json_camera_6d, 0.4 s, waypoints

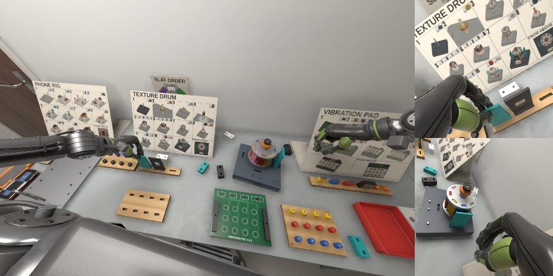R 428 44 514, -7 70 71, -62 -59 52, 9, tips 16 35 125, 23 59 126, 6 58 125, -10 40 66, -21 39 60. L -292 74 591, 14 67 73, -14 74 -65, 0, tips 15 -37 124, 24 -52 126, 6 -53 125, -10 -41 57, -21 -40 52. Base. Camera 608, 0 -66 -75
{"right": {"position": [0.428, 0.044, 0.514], "rotation": [-0.781, 0.404, -0.477, -0.621, -0.589, 0.517], "gripper": 0.009, "thumb": [0.016, 0.035, 0.125], "index": [0.023, 0.059, 0.126], "middle": [0.006, 0.058, 0.125], "ring": [-0.010, 0.040, 0.066], "little": [-0.021, 0.039, 0.060]}, "left": {"position": [-0.292, 0.074, 0.591], "rotation": [0.981, 0.014, -0.195, -0.141, 0.743, -0.655], "gripper": 0.000, "thumb": [0.015, -0.037, 0.124], "index": [0.024, -0.052, 0.126], "middle": [0.006, -0.053, 0.125], "ring": [-0.010, -0.041, 0.057], "little": [-0.021, -0.040, 0.052]}, "base": [0.000, 0.000, 0.000]}

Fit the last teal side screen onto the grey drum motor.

{"right": {"position": [0.428, 0.044, 0.514], "rotation": [-0.781, 0.404, -0.476, -0.621, -0.590, 0.517], "gripper": 0.009, "thumb": [0.015, 0.035, 0.125], "index": [0.023, 0.058, 0.126], "middle": [0.006, 0.058, 0.125], "ring": [-0.010, 0.040, 0.066], "little": [-0.021, 0.039, 0.060]}, "left": {"position": [-0.291, 0.066, 0.583], "rotation": [0.981, 0.014, -0.195, -0.141, 0.742, -0.655], "gripper": 0.000, "thumb": [0.017, -0.051, 0.119], "index": [0.021, -0.043, 0.123], "middle": [0.005, -0.048, 0.122], "ring": [-0.010, -0.042, 0.056], "little": [-0.021, -0.041, 0.051]}, "base": [0.000, 0.000, 0.000]}
